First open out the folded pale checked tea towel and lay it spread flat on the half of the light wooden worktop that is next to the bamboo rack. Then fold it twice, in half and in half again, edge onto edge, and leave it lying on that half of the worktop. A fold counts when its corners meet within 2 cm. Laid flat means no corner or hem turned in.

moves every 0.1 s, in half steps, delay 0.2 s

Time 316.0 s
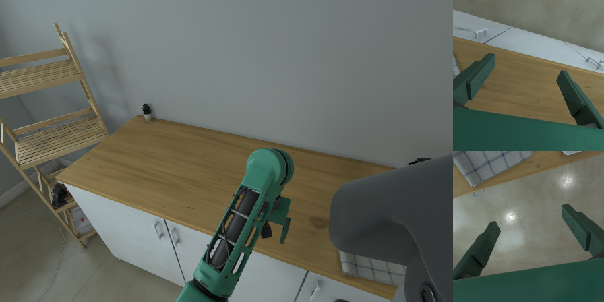C539 R630642298500600500593500464104e586614222 L525646336500600500407500536104e477619262

hold
B503496500
B511486500
B521474500
B530464500
B534459500
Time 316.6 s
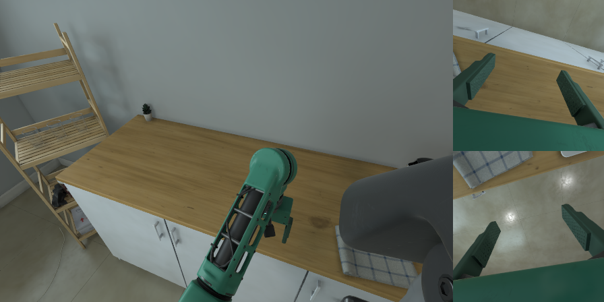C539 R636642300500600500593500464104e593614224 L530646338500600500407500536104e484619264

B532462500
B525469500
B512481500
hold
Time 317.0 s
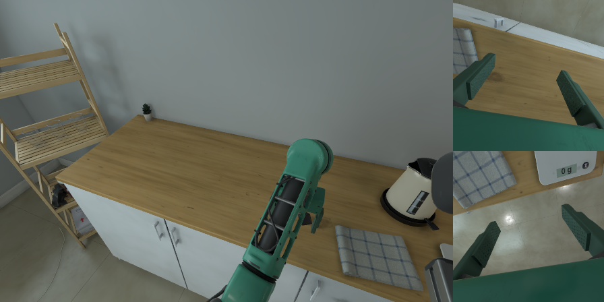C539 R657641307500600500593500464104e613614231 L552646345500600500407500536104e504619271

hold
hold
hold
hold
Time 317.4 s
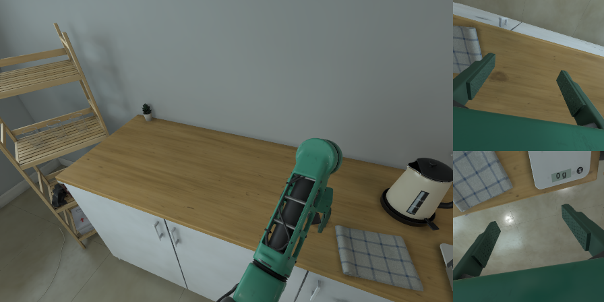C539 R657642307500600500593500464104e614614231 L552646344500600500407500536104e505619271

hold
hold
hold
hold
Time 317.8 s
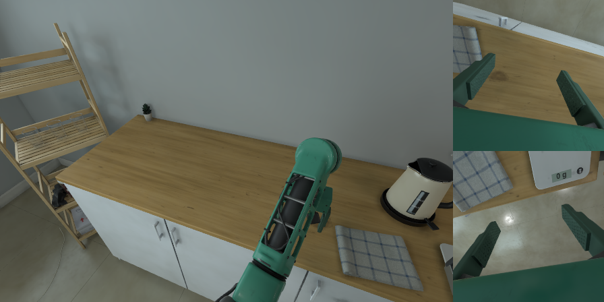C539 R658642307500600500593500464104e614614231 L552646344500600500407500536104e505619271

hold
R496510512500498500495 L488502509502516501495
R492522524500496500485 L474502517502534501485
R486534537500494500500 L458504528503552502500
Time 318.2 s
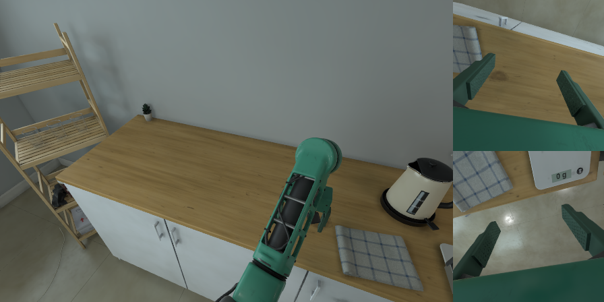C539 R658642307500600500593500464104e614615231 L552646345500600500408500540104e505619271

R484542543500494500475e500514516 L450506535504566501475e484512508
R482548549500492500500e497500510 L445508538504574501500e484520510
R482550552500492500472e497494510 L441506540506578502480e481516511
R481548556500492500500e497494513 L441504540506578502500e481514511
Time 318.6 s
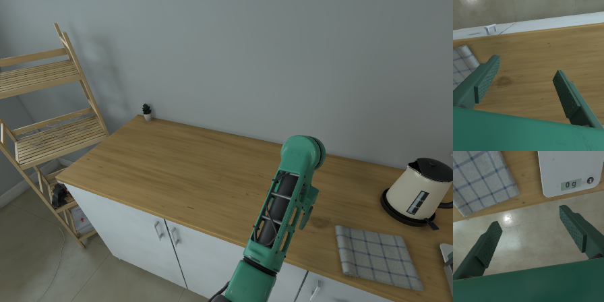C539 R655651316500600500595500469088e614617236 L542648352500600503435498576080e502620272

R481550556500492500479e498494516 L441508540506580502487e480512512
R482550555500492500500e498494516 L441508543505580504500e482512514
R484548553501492498490 L442506541505576504487
R485544549501492498500 L449506536506568502500
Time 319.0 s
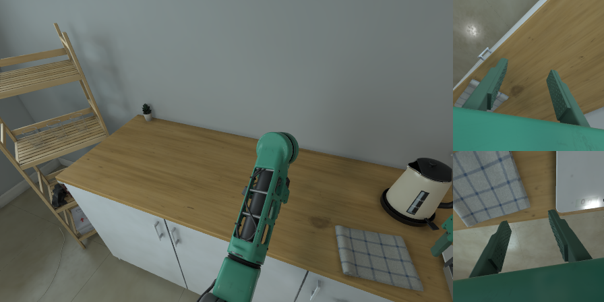C539 R651661328500600500597500474058e614615242 L529649361501600507488493599058e498623275

R485536539502492501495 L458504528504556501495
R489526527 L470506519503542502500
R495518519 L482502514502528501500
R499508512501498498500 L491500508502514501500
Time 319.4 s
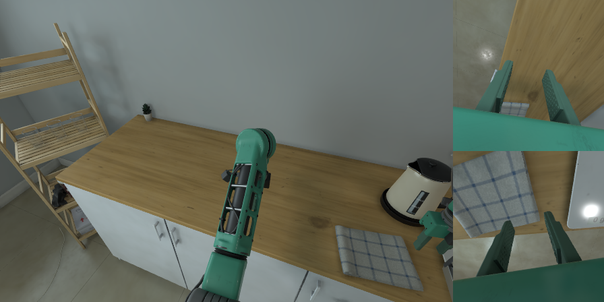C539 R648669336499600499598501479049e614616249 L520650367503600509530491595048e494622277

hold
hold
hold
L500502500
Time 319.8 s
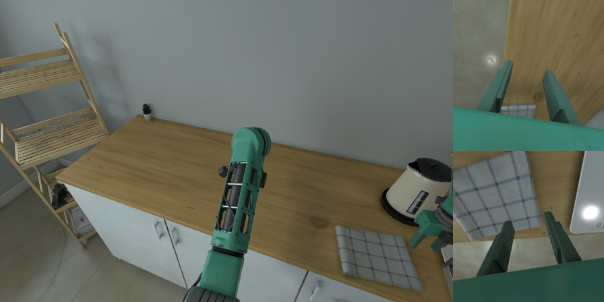C539 R647671337500600500598500480049e614616250 L519650368503600509536490593048e494622278

R500510500e500510500 L500510500e498512499
R500526500e500526500 L500526500e498526499
R500544497e500542500 L500542497e498540499
R500552500e500548500 L498552499e498550499
R500554500e500550500 L500554500e498552499
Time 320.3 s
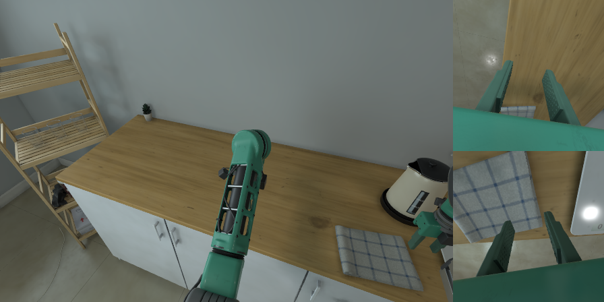C539 R648674338500600500598500480049e614621249 L519654368503600509536490593048e494627277

R500550500e500548500 L500550500e500550500
R500538500e500544500 L500538500e500542500
R500522500e500530500 L500524500e499528502
hold
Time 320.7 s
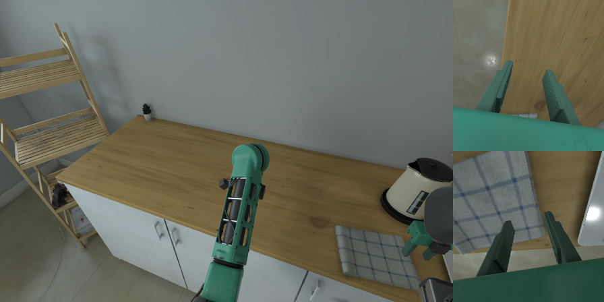C539 R647685337500600500598500480049e614632249 L519665368503600509536490593048e494638277

L502498501
hold
hold
hold
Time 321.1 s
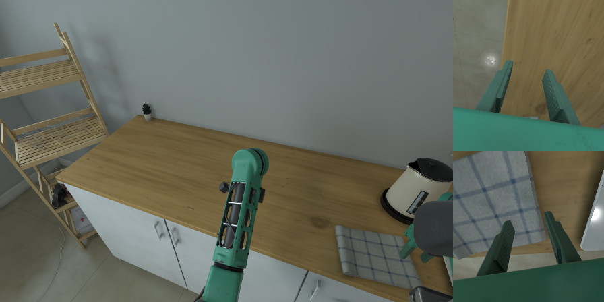C539 R648687338500600500598500480049e614633249 L519666368503600509536490593048e494639277

R502504501
R502508504
R502510504e502510504
R502510504e502518504 Le500500500
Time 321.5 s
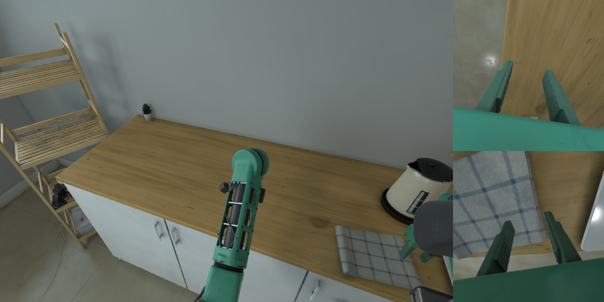C539 R648687338500600500598500480049e614633250 L519667368503600509536490593048e494639277

R502510504e502518504 Le500496500
R501510506
R501510506
R501512506
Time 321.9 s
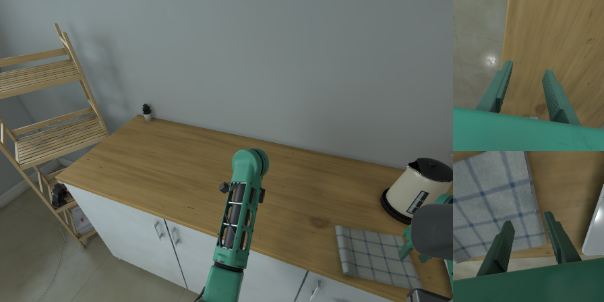C539 R648690339500600500598500480049e615636251 L519667368503600509536490593048e494638277

R502510504502500501500
R502512501
R500512500
R500510500
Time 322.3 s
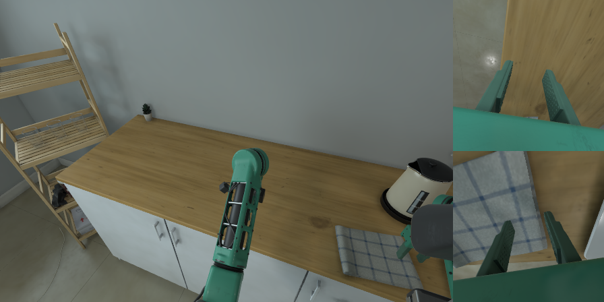C539 R648692340499600500598501480049e615637251 L519667368503600509536490593048e494639277

R500510500
R500510500
R500512500
R500510500
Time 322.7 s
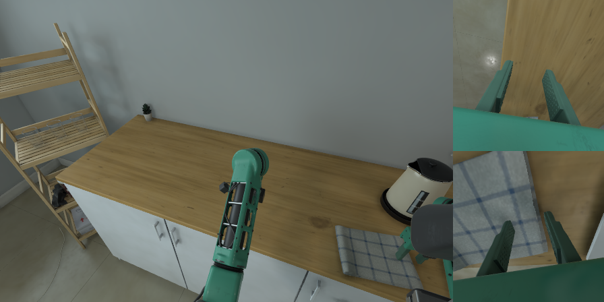C539 R648694339499600500598501480049e615638251 L519667368503600509536490593048e494639277

R500510500
R500510500
R500512500
R500512500
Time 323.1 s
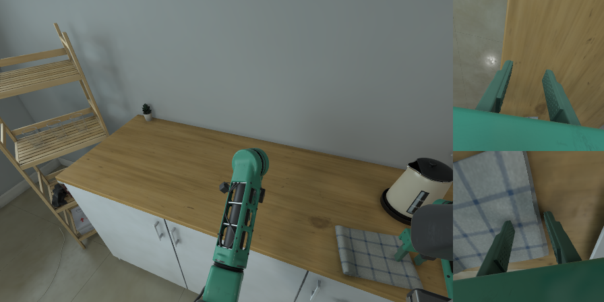C539 R648696340499600500598501480049e615639251 L519667368503600509536490593048e494639277

R500500500
hold
hold
hold
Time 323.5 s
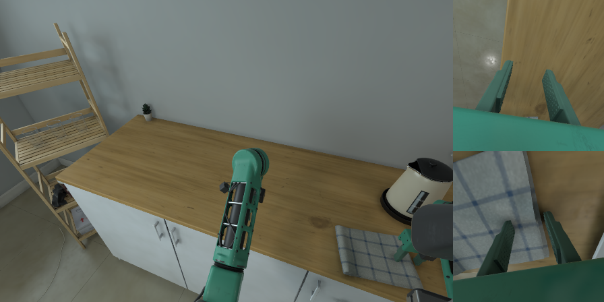C539 R648697340499600501598501480049e615639251 L519667368503600509536490593048e494639277

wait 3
R498504499
R498506499500500500494
R498506499e500508500
Re499508502
hold
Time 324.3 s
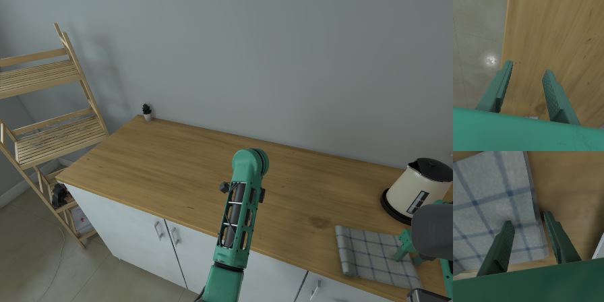C539 R648697340499600501598501480048e615640251 L519667368503600509536490593048e494639277

hold
hold
R501504498498500499493
hold
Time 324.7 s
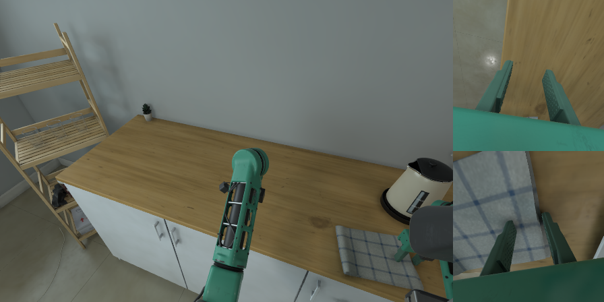C539 R648697340499600501598501480043e615640251 L519667368503600509536490593048e494639277

R501504498500500500492
R501506498
R500506500500500500493
hold
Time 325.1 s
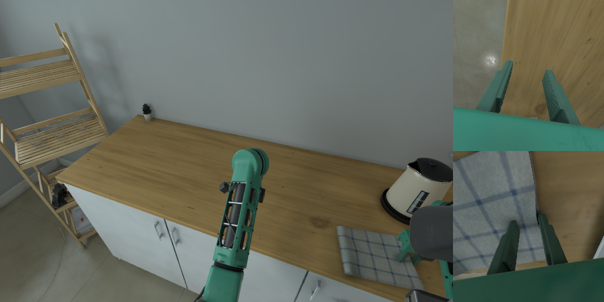C539 R648697340499600500598501480031e615640251 L519667368503600509536490593048e494639277

R498506499498500499491
hold
R497506498500500500492
hold
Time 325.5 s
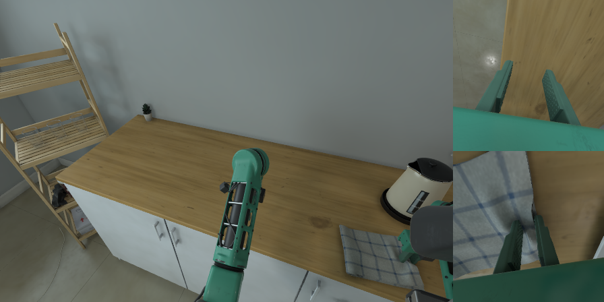C539 R649698340500600500598500480019e615640251 L519667368503600509536490593048e494639277

R498508499500500500493
R498508499499500502493
R497510498499500502493
R497514498499500502495
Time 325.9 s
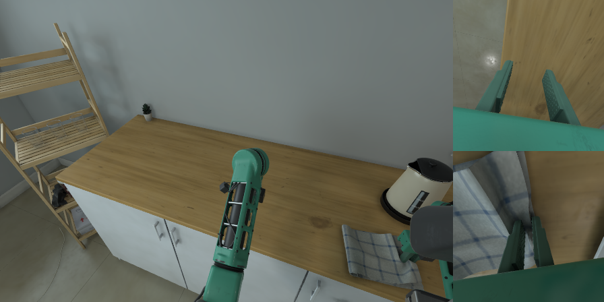C539 R649698340500600501598500480010e615640251 L519667368503600509536490593048e494639277

R497518495
hold
R497518495498500499500
hold
hold
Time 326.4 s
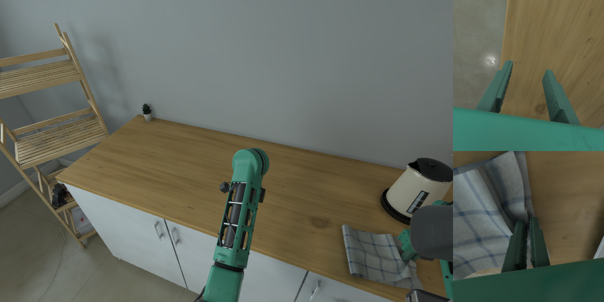C539 R648697340499600501598501480008e615641251 L519667368503600509536490593048e494639277

R494506495
R491492495
R488474496
R488458499
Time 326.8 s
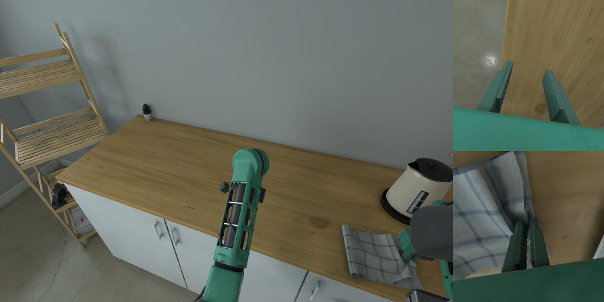C539 R648696340500600501598501480005e614640251 L519667368503600509536490593048e494639277

R490452503
R492460504
R494476501
hold
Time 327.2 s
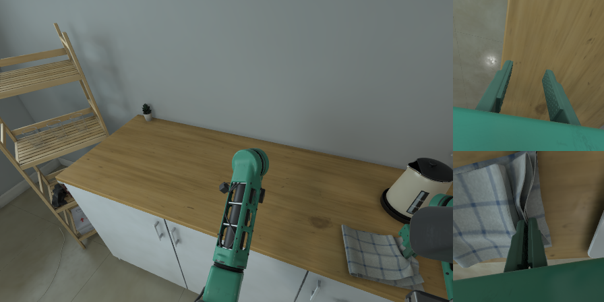C539 R646688340500600500598500480004e614637252 L519667368503600509536490593048e494639277

R500500500
hold
hold
hold
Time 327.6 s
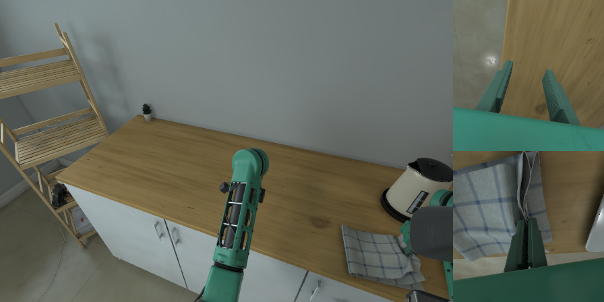C539 R645686340500600500598500480004e614636252 L519667368503600509536490593048e494639277

hold
R479474507502502501500
R458446515502504504500
R442426523505504504500
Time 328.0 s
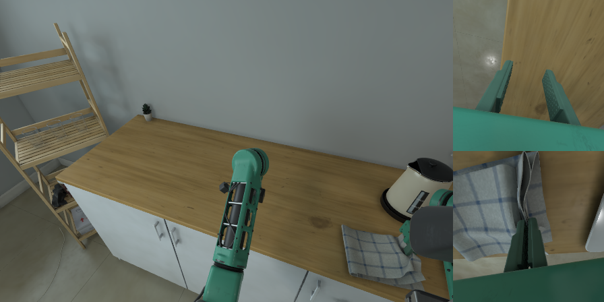C539 R644685340499600500598501480004e613636252 L519667368503600509536490593048e494639277

R437424522505504504500e482478514 Le500498500
R436420521503506505500
R437418522503506505500
R437418525505504507500
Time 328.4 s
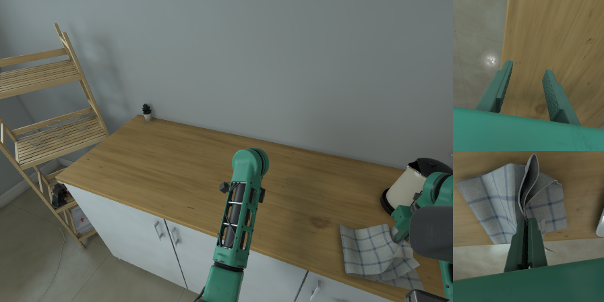C539 R631669345497600504597504476004e609630255 L519667368503600509536490593048e494639277

R436420523505504507500
R436420521505506507500
R437418522506506505500
R439416523509506507500
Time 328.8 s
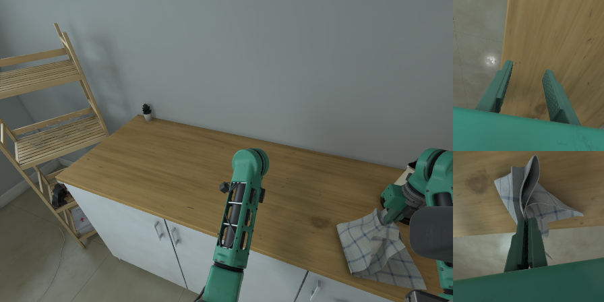C539 R617651350493599508596509473004e605621258 L519667368503600509536490593048e494639277

R439416523513506510500
R440416522513506510500e483466509
R440416522513504510500e483462509
R439416523513504510500e483462512 Le500500500
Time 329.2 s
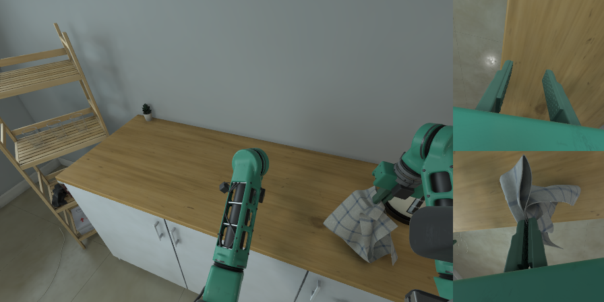C539 R604634355488598516594517470004e601613261 L519667368503600509536490593048e494638277

R439418523511506511500e483466515 Le500506500
R440416522513506513500e483466515 Le500506500
R440414522514506511500
R440414522513506510500
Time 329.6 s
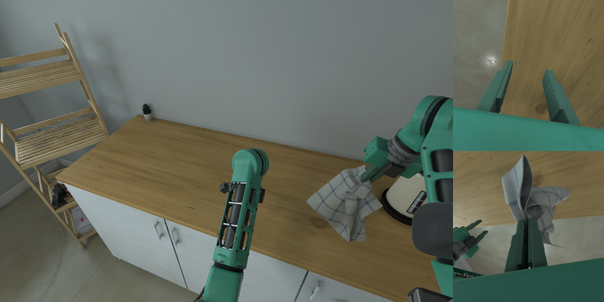C539 R592616360481595525591527468004e598605264 L519667368503600509536490593048e494639277

R439414523513506510500
R440416524514506511500
R442416523514504511500
R450426519511504509500
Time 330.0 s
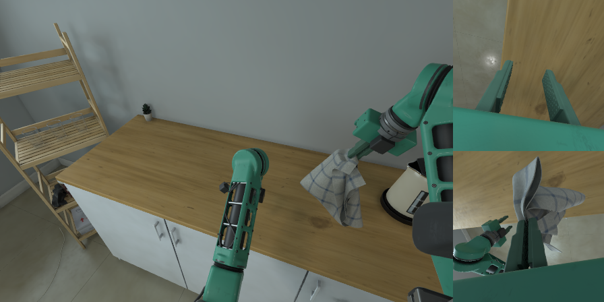C539 R580600364477591533588534467004e594599266 L519667368503600509536490593048e494639277

R458440515511504506500
R470458512509504505500
R478470508506502505500
R489484504
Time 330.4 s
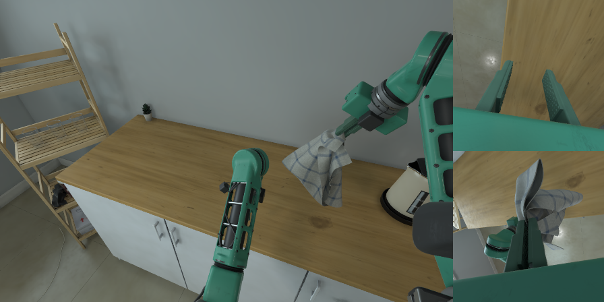C539 R570585368473587541585542467004e590589268 L519667368503600509536490593048e494639277

hold
hold
hold
hold
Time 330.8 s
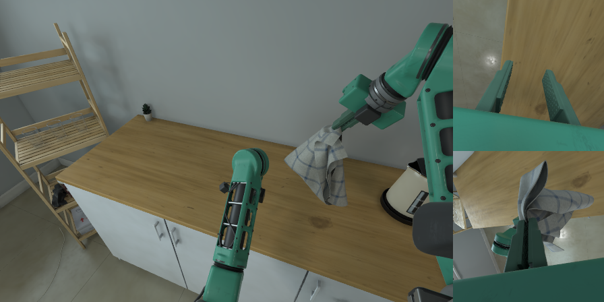C539 R568583369471586542584544468004e589587268 L519667368503600509536490593048e494639277

hold
hold
hold
hold
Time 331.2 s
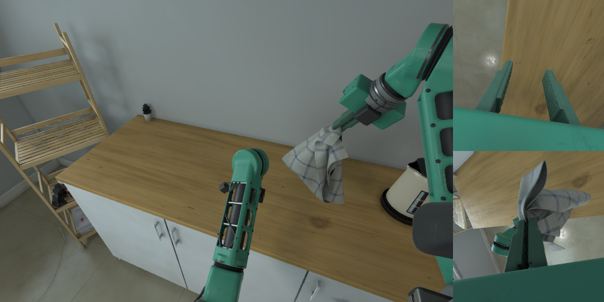C539 R568583369471586543584544468004e589587268 L519667368503600509536490593048e494639277

hold
hold
hold
hold
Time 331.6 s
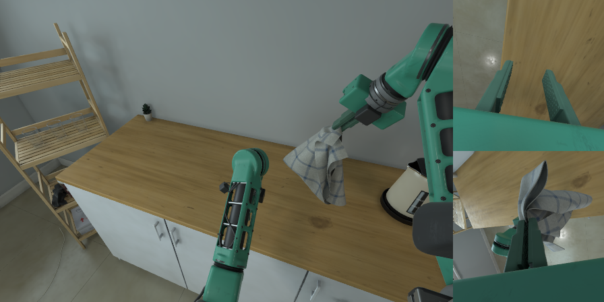C539 R568583369471586543584544468004e589587268 L519667368503600509536490593048e494639277

hold
hold
hold
hold
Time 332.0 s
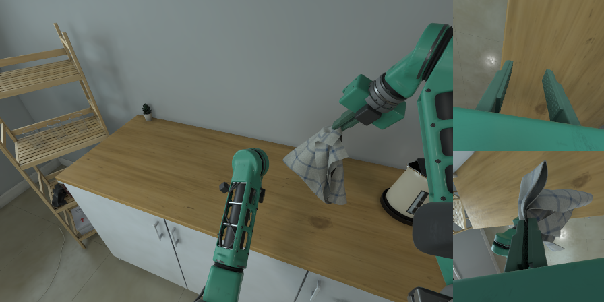C539 R568583369471586543584544468004e589587268 L519667368503600509536490593048e494639277

hold
hold
hold
hold
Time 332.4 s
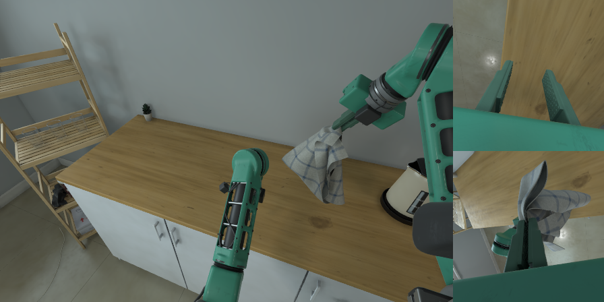C539 R568583369471586543584544468004e589587268 L519667368503600509536490593048e494639277

hold
hold
hold
hold
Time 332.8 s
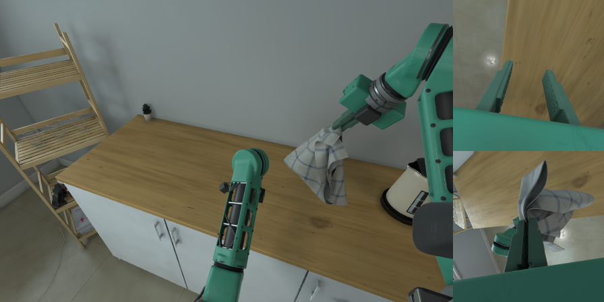C539 R568583369471586543584544468004e589587268 L519667368503600509536490593048e494639277

hold
hold
hold
hold
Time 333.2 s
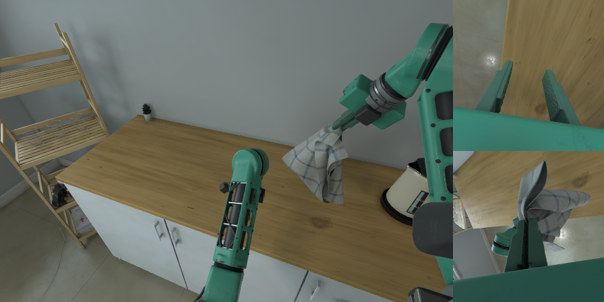C539 R568583369471586543584544468004e589587268 L519667368503600509536490593048e494639277

hold
hold
hold
hold
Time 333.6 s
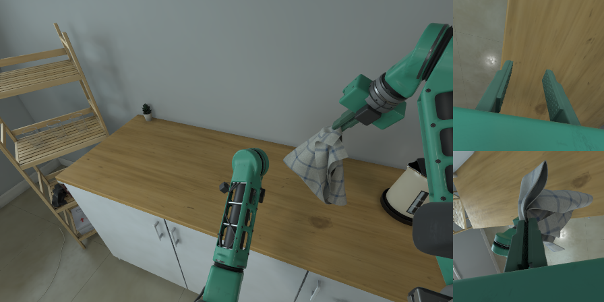C539 R568583369471586543584544468004e589587268 L519667368503600509536490593048e494639277

B500503500
B500508500
B500515500
B500521500
B500528500
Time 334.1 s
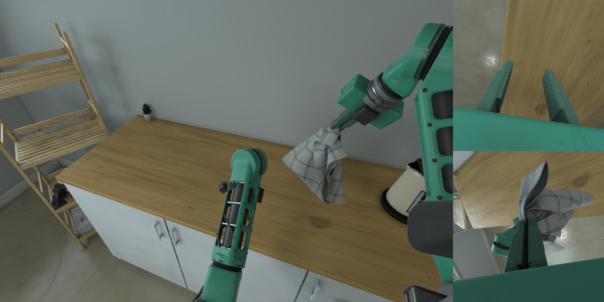C539 R566583370472586543584544468004e587587269 L517667369503600509536490593048e491639278

B500534501
B500539501
B500544501
B500549500
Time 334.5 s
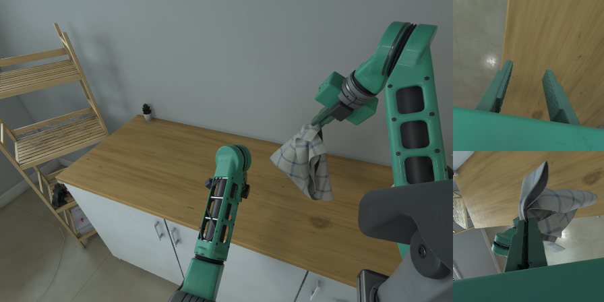C539 R552583375471586542584544468004e574587274 L503667374503600509536490593048e478639283

B500555500
B500558500
B500563501
B500566501
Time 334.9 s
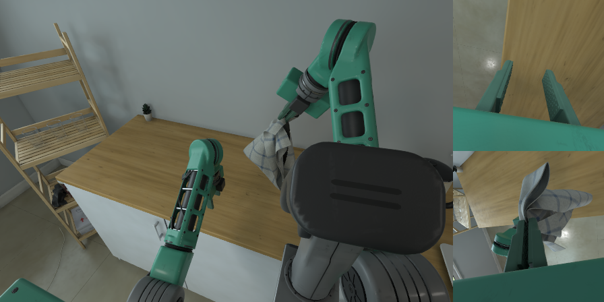C539 R531583383471586542584544468004e552587282 L482667382503600509535490593048e457639291

B500569501
B500571501
B500572501
B500574501
